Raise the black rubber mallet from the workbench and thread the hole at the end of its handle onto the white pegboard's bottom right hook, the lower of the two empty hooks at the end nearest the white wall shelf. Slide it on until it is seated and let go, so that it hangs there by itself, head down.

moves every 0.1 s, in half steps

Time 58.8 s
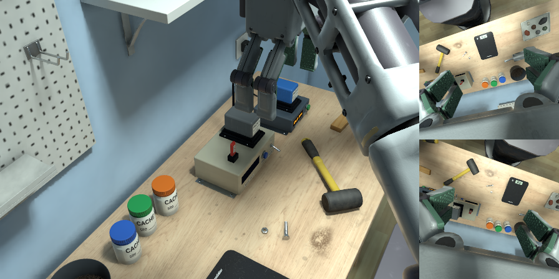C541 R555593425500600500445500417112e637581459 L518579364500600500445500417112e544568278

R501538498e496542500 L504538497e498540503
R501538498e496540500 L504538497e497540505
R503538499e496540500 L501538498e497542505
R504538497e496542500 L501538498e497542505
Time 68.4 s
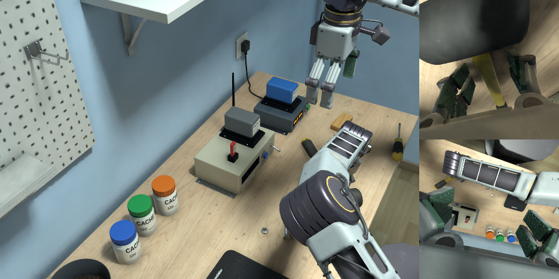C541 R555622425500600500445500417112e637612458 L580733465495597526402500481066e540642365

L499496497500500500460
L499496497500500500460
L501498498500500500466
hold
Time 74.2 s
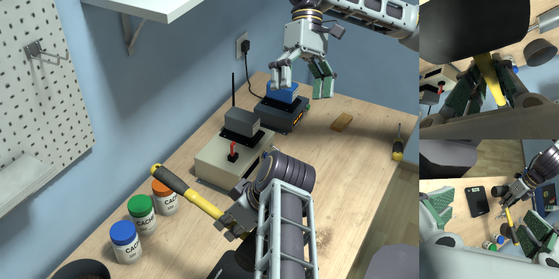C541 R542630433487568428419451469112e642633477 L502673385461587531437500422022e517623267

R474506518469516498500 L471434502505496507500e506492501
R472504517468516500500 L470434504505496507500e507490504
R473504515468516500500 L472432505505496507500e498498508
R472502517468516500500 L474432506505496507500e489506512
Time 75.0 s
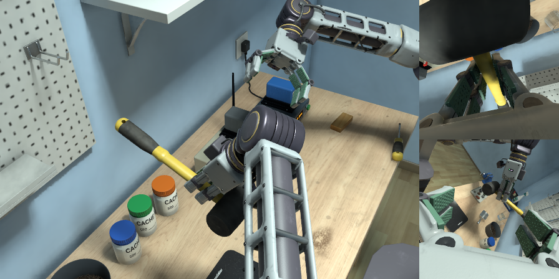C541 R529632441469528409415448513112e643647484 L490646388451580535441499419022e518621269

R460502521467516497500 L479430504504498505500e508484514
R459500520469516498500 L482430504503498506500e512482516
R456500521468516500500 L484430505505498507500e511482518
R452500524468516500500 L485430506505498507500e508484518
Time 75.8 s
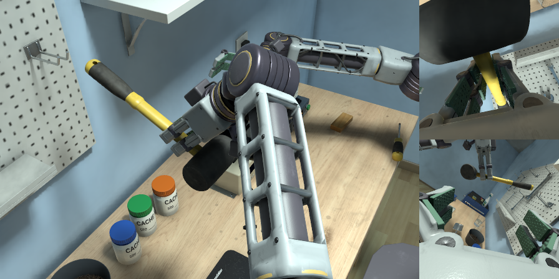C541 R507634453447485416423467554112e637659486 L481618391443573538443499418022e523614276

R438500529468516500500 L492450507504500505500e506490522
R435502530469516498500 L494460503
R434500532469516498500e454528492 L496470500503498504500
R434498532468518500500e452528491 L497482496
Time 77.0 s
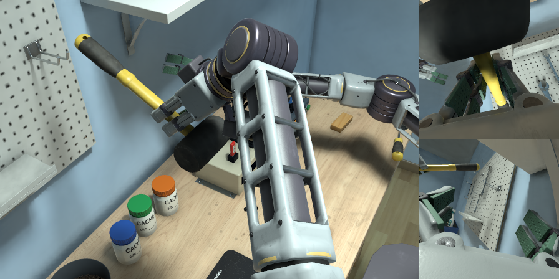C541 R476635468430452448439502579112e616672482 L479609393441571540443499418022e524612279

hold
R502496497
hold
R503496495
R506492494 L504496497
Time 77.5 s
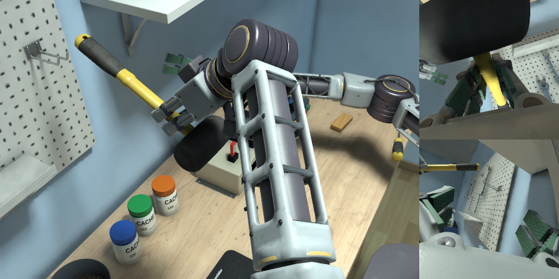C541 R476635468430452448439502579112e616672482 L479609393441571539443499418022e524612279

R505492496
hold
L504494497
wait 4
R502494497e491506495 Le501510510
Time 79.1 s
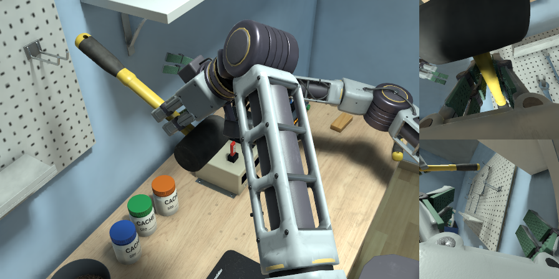C541 R476634468430452448439502579112e615678481 L479609393441570540443499418022e528621285

Re489522491 Le510530531
Re487522490 Le512532532
Re487522490 Le513532535
Re486522488 Le512532536
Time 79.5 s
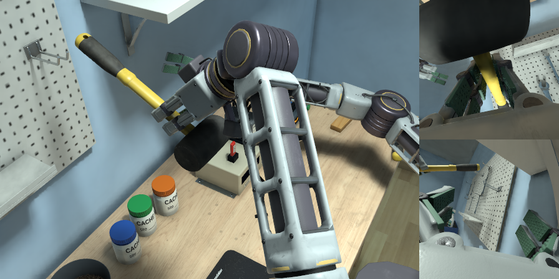C541 R476634468430452448439502579112e614683480 L479609393441570540443499418022e531628290

Re486522488 Le512534536
Re486522488 Le514534540
Re486522488 Le516534541
Re485522487 Le517534544
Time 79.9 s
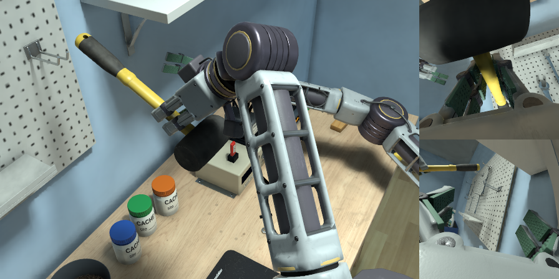C541 R476634468430452448439502579112e613687478 L479609393441570540443499418022e534635297

R502496497e485522487 Le517534544
Re486520488 Le515530543
Re488516489 L502498497e512526539
R504496497e490512490 Le513522535
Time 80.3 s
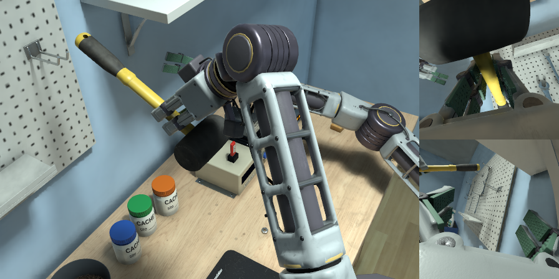C541 R476634468430452448439502579112e611691475 L479609393441570540443499418022e537641304

Re489512491 Le512518532
R504498497 Le508516527
R502498497 L504498497
L504498497
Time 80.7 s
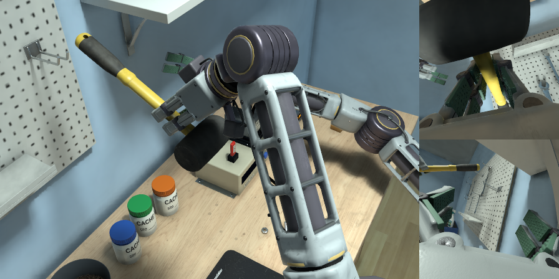C541 R476634468430452448439502579112e610692474 L479609393441570540443499418022e539644308

hold
hold
hold
L500498500
L497500501
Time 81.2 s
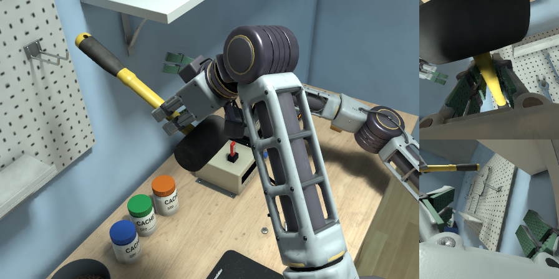C541 R476634468430452448439502579112e610692474 L479609393441570540443499418022e539644308

L491502504499500497500
L488502505
L486502508501500498500
L485502510503500499500
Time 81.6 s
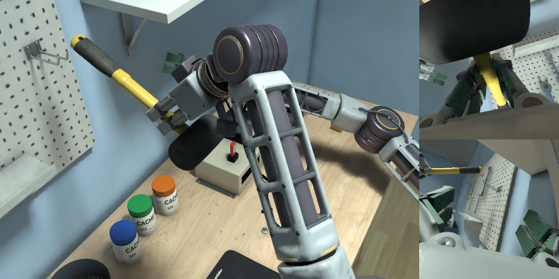C541 R476634468430452448439502579112e610692474 L477610395442571540443500418022e539645311

L484504512502500497500
L482504511e501516542
L485504510501498498500e503516539
L489504508e502512533
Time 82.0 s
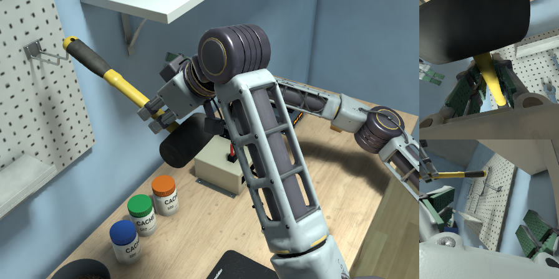C541 R476634468430452448439502579112e610692474 L472612398443572541443502418022e539647318

L495500504501500498500e502512529
L497500501e501510523
Le500508516
L502498497
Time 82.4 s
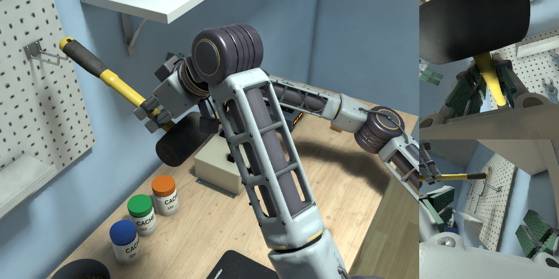C541 R476634468430452448439502579112e610692474 L470613400444572541443503418022e539647321

hold
hold
hold
hold
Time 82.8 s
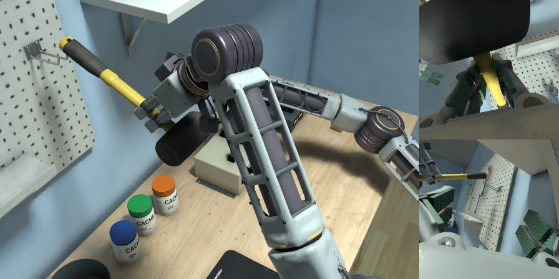C541 R476634468430452448439502579112e610692474 L470613400444572541443503418022e539648321

L506500494
hold
L504498493
hold
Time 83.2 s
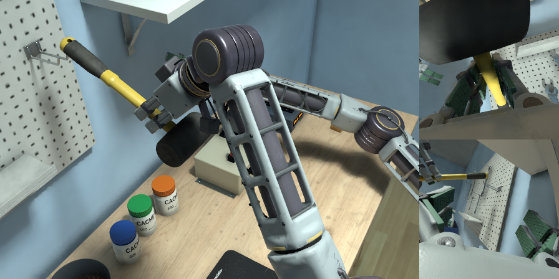C541 R476634468430452448439502579112e610692474 L470613400444572541443503418022e539647320

hold
hold
L503500495
L502500497
L502500497
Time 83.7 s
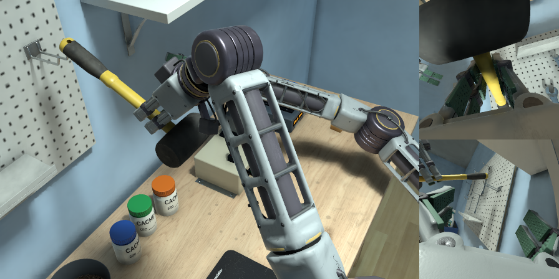C541 R476634468430452448439502579112e610692474 L470613400444572541443503418022e538647319

L502502497
L502502497
L503502495
L504504497502500501500
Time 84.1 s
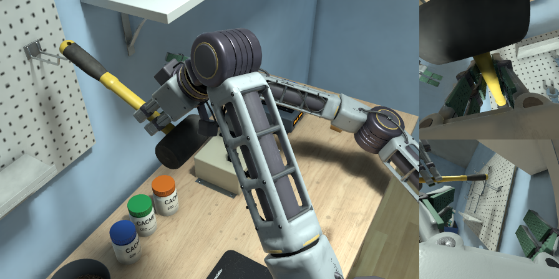C541 R476634468430452448439502579112e610692474 L470615400444572541443503418022e537647318

L501506498
L499506497502500501500
L498506499
L498506499502500501500
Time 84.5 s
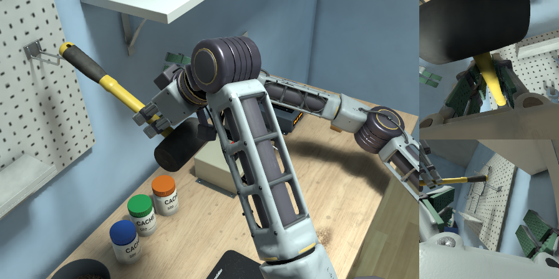C541 R476634468430452448439502579112e610692474 L469616401443571542444503417022e535648314

L498508499503500504500
L499506497
hold
hold
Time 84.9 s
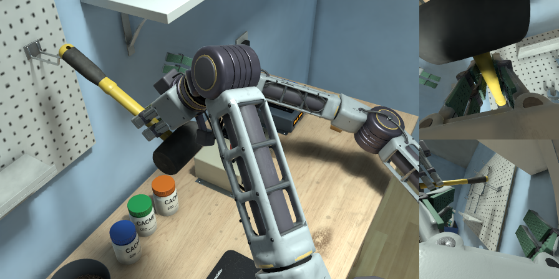C541 R476634468430452448439502579112e610692474 L468618401441569543444503418022e533648310

hold
hold
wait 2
L502494497
hold
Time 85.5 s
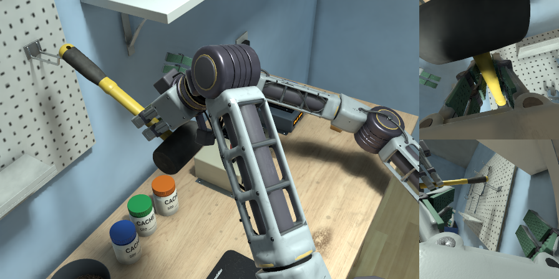C541 R476634468430452448439502579112e610692474 L468618401441569543444503418022e533648310

hold
hold
L502498497
L502500497
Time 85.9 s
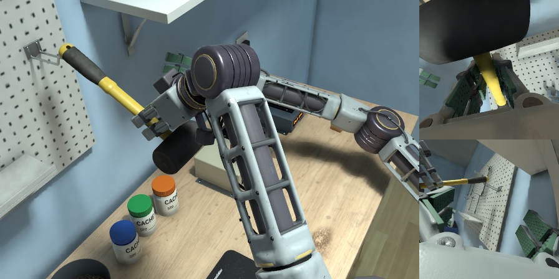C541 R476634468430452448439502579112e610692474 L468618401441569543444503418022e533648311

L501504498502500501500
L501504498
L502502497
L501502498
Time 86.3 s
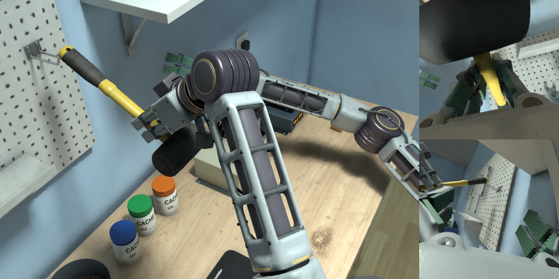C541 R476634468430452448439502579112e610692474 L468620401441568543444503418022e532648308

L500502500501500503500
L498504499503500504500
L498506499503500504500
L498508499504500505500
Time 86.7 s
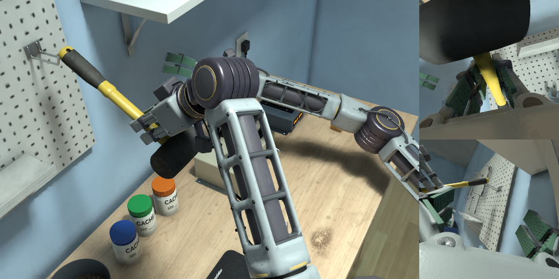C541 R476634468430452448439502579112e610692474 L467622402439566544444503418022e530649305

L496510500503500506500
L496510500505500507500
L496512503505500507500
L496512503505502507500e492506482
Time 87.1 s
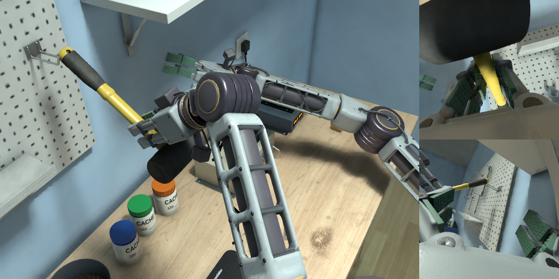C541 R476634468430452448439502579112e610692474 L465625403435561546444503417022e528650299

L495512502506502506500
L495510502504500505500
L497510501503500504500
L497508501503500504500
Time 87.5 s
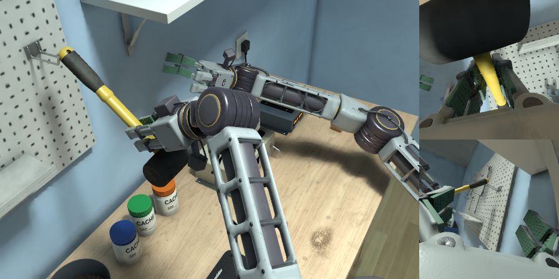C541 R476634468430452448439502579112e610692474 L463629405432554549443503418022e527651294

L495510502503500504500
L495510502502500505500
L494510503503500504500
L493512505503500506500
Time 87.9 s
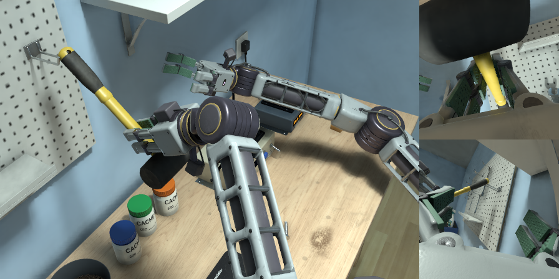C541 R476634468430452448439502579112e610692474 L462630405430550551443503418022e525652292

L489516508505500507500
L486520508507500508500
L485522510505500507500
L483522509503500504500
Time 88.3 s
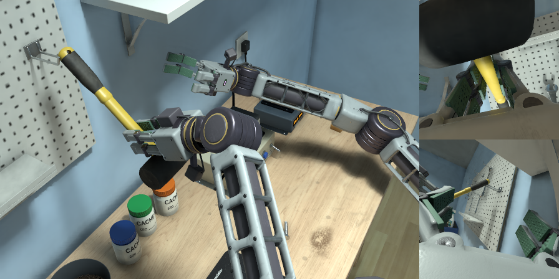C541 R477633467430452448439502579112e610692474 L461632406426543553443503418022e524653289

L485522510498502499500
L486520508
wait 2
L489516508
L490514506
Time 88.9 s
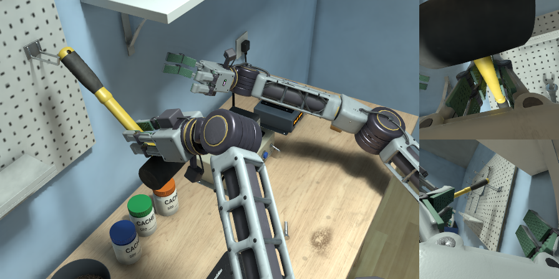C541 R476634467430452448439502579112e609693474 L461632406426542553443503418022e524653289

L494510503498500499500
L495508502
L496506500
L497504501
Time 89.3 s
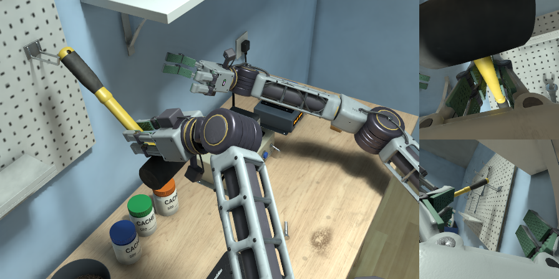C541 R476634468430452448439502579112e610693474 L461631406426542553443503418022e524653288

L497502501500500500500
L497502501
hold
hold
L501498498500500500500
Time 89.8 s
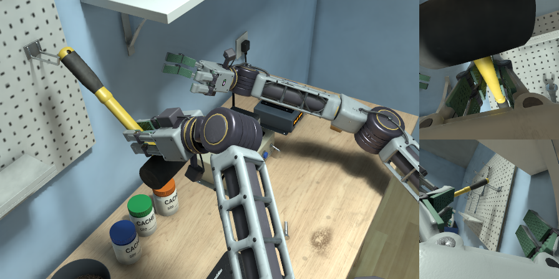C541 R476634468430452448439502579112e610692474 L461631406427543553443503418022e524653288

L505494496497500498500
L507492495497500496500
L507492495496500495500
L507488495496500495500
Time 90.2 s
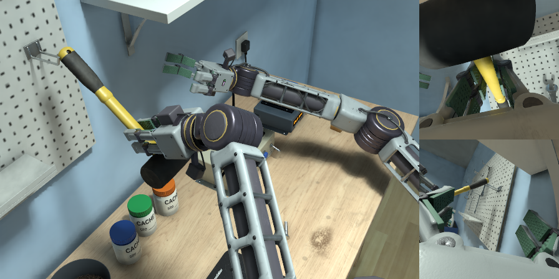C541 R476634468430452448439502579112e610692474 L462630405428545552443503418022e525653289

L510488494494500494500
L507490495496500495500
L505492496499500497500
hold
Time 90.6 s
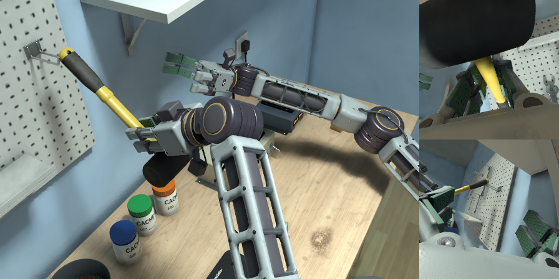C541 R476634468430452448439502579112e610692474 L463629405429549551443502418022e525652291

L501496498
hold
L500496500
hold
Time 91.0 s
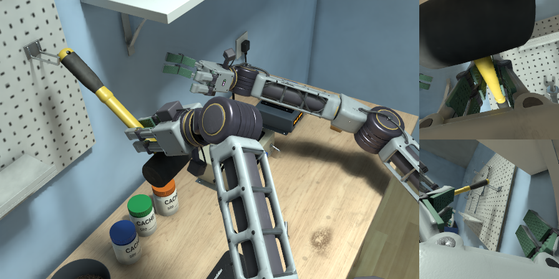C541 R476634468430452448439502579112e610692474 L462629405429549551443503418022e525652291

hold
hold
L501498498
L498500499
L497502501501500503500
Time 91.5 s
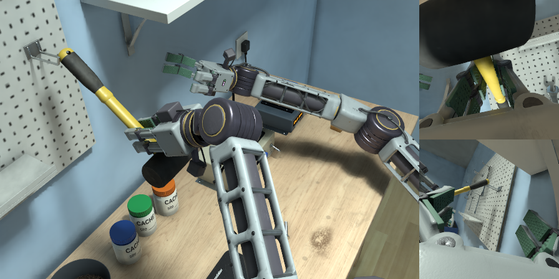C541 R476634468430452448439502579112e610692474 L462630405429548551443503418022e525652291

L497502501
L497502501500500500500
L497504501502500501500
L495506502502500501500e497502501
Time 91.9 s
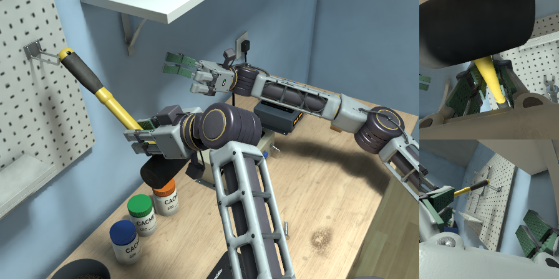C541 R476634468430452448439502579112e610692474 L461631406427545552443503418022e524653290

L495504502502500501500e499502502
L498500499
L499498497498500499500
hold
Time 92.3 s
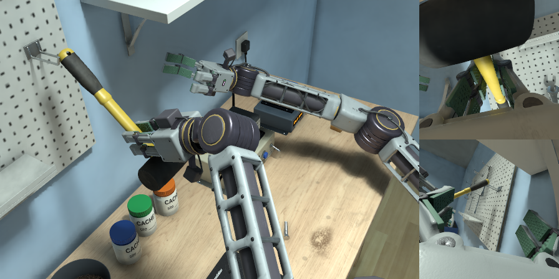C541 R476634468430452448439502579112e610692474 L460632406427543553443503418022e524653288

hold
L500498500
L497500501500500500500
L496502503502500501500
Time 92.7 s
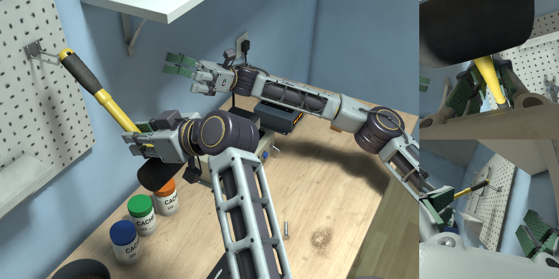C541 R476634468430452448439502579112e610692474 L460633406426543553443502418022e524653288

L496502503502500501500
L496502503502500501500
L494504503502500501500
L494504503501500503500
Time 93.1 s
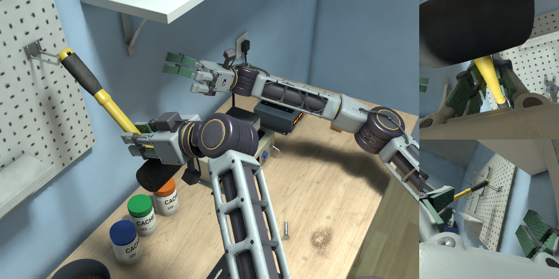C541 R476634468430452448439502579112e610692474 L459634407426541553443502418022e524653288

L494504503503500504500
L494504503
L495502502
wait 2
L498498499498500499500
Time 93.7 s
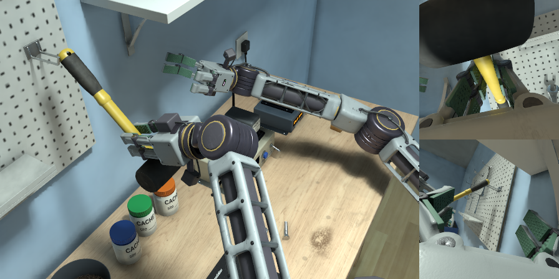C541 R476634468430452448439502579112e610692474 L459634407425540553443502418022e524654287

L502494497499500497500
L505492496497500496500
L507492495497500496500
L507490495496500495500
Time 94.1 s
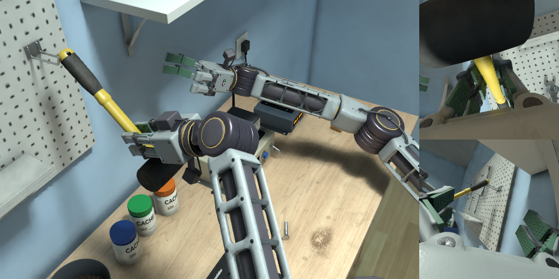C541 R476634468430452448439502579112e610692474 L460633406426542553443502418022e524653288

L507490495497500494500
L507490495
L505494496497500496500
hold
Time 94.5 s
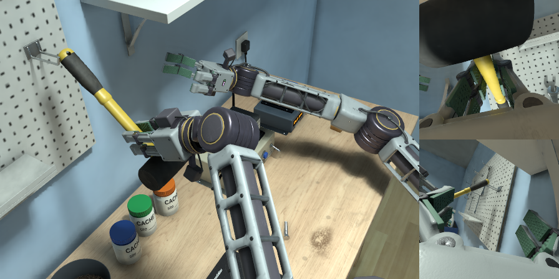C541 R476634468430452448439502579112e610692474 L461632406427544552443503418022e524653289

hold
L504496497497500496500
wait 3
L501496498
L503496499500500500500
